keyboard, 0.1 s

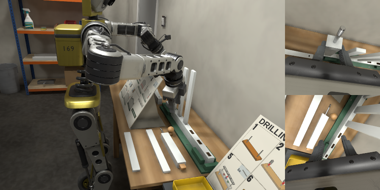R 156 384 750, 20 94 27, 47 -33 82, 48. L 180 312 1080, 69 71 16, 22 0 -97, 36. Base. Camera 588, 2 41 91, 100 -5 0

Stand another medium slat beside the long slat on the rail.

R> a4 f5 s4 i2 e2 j3 z3 L> x10
